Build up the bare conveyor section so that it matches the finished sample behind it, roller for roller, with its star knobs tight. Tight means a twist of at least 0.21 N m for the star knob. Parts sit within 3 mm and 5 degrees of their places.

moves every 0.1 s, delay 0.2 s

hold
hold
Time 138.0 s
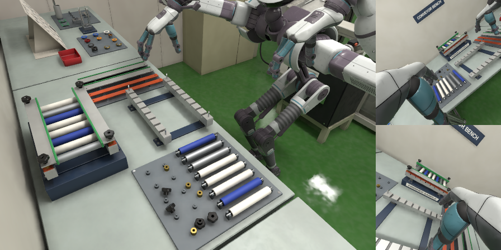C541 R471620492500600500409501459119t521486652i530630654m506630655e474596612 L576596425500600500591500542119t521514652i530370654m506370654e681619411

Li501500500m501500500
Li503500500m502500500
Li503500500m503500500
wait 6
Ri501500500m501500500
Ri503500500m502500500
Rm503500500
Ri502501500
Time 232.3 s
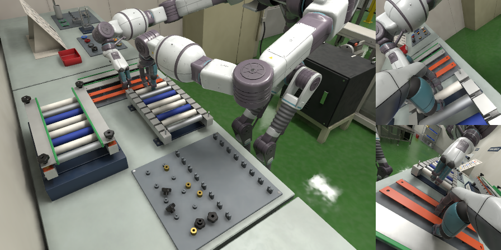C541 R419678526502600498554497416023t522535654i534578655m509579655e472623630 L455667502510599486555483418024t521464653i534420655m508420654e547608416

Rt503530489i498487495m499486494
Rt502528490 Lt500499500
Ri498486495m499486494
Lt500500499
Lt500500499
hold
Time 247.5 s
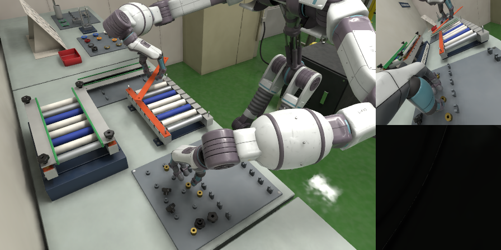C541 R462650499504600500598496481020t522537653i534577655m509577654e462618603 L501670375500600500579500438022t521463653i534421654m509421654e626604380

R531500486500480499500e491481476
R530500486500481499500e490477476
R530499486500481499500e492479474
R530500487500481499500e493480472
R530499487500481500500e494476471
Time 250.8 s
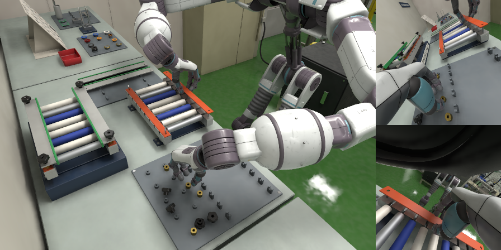C541 R496658486504600503584495554020t521537653i534577655m509577654e455599574 L501670375500600500579500438022t521463653i534421654m509421654e626605380

hold
R500500500
hold
hold
R500500500
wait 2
R500503500
R500507500
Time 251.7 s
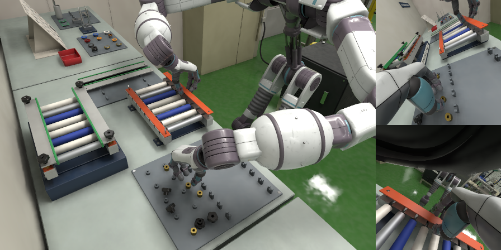C541 R496659486504600503584495554020t521537653i534577655m509577654e455600574 L501670375500600500579500438022t521463653i534421654m509421654e626605380

R500510501
R500510501
R500509501
R500507500t501521494i499490497m500491496
R500504500t500507498i500497499m500497499
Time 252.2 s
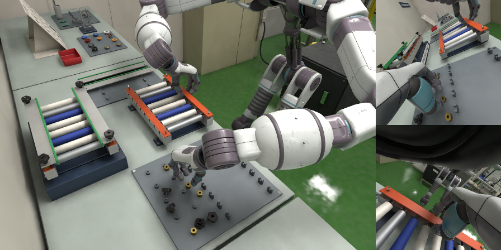C541 R496662486504600503584495554020t521537653i534577655m509577654e456602574 L501670375500600500579500438022t521463653i534421654m509421654e626605380

Rt500499500i500501500m499500500
Rm499500500 L500500500
Ri500501500m500501500
Rt500500499i500501500
Rt500498500i500503500m500503500
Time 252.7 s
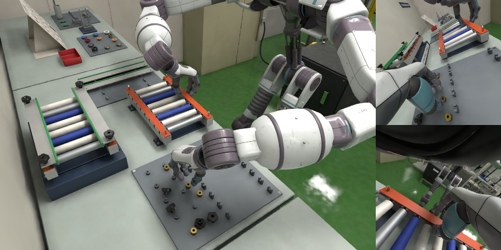C541 R496664486504600503584495554024t521534653i534578655m508578655e456603574 L501670375500600500579500438022t521463653i534421654m509421654e626605380

Rt500496500i500504500m500504500
Rt500496500
hold
Rt501500500i500502500m500501500
Rt501502500
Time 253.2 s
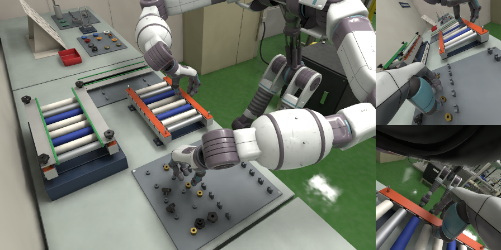C541 R496664486504600503584495554031t521531653i534582655m509582655e456603574 L501670375500600500579500438022t521463653i534421654m509421654e626605380

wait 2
L501505500
L501510499
L501513499
L500511499
L500510500
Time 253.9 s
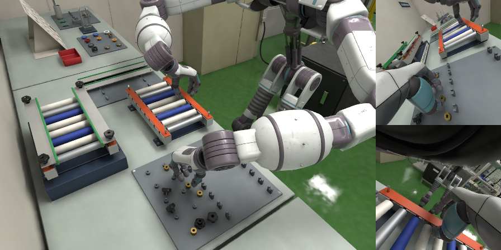C541 R496664486504600503584495554031t522532653i534584655m509583655e456603574 L501672375500600500579500438022t521463653i534421654m509421654e626605381

L500508500
L500508500e500501501
Ri500499500 L500507500e500499500
hold
hold
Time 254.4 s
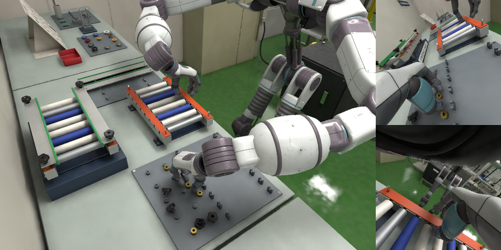C541 R496664486504600503584495554031t522532653i534584655m509583655e456603574 L501677374500600500579500438022t521463653i534421654m509421654e625607381

hold
Lt500497500i500503500m500503500
Lt500496500i500504500m500505500
Lt500496500i500505500m500505500
Lt500496500i500505500m500505500
Lt500495500i500505500m500505500
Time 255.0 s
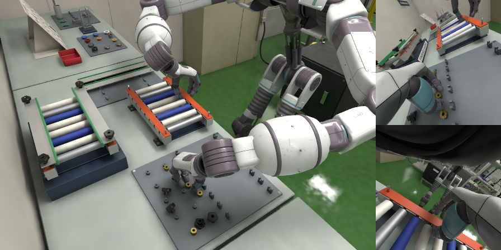C541 R496664486504600503584495554031t522532653i534583655m509583655e456603574 L501678374500600500579500439018t521462653i534423655m509423654e625607381

Lt500495500i500505500m500505500
Lt500495500i500505500m500505500
Lt500499500i500506500m499500500
Lt501492498i499503499m499503498
Lt501485495i498504497m499506496
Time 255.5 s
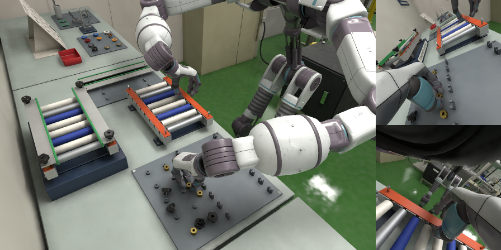C541 R496664486504600503584495554031t522532653i534583655m509583655e456603574 L501677374500600499579499439009t521459654i534430655m510430655e625607381

Lt502480493i498506496m499509496
Li498508497
hold
L500502501t501484495i498509497
hold
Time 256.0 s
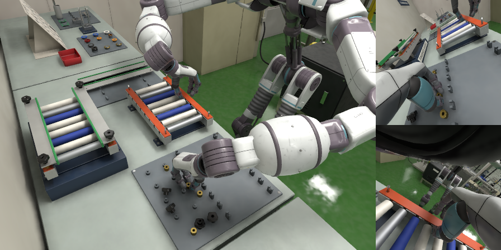C541 R496664486504600503584495554031t522532653i534583655m509583655e456603574 L501678374500600499579499439005t522456653i534430654m508430654e625607381

hold
R500484499t500497501i500504500m501504500e498489500 L500495500
R498470501500501500500t500494501i500507500m501508500e496482503 L500487500
R488465507499506500500t500491500i500510500m500510500e495480515 L500476500
R478476516500512500500t500492500m500508500 L502469501
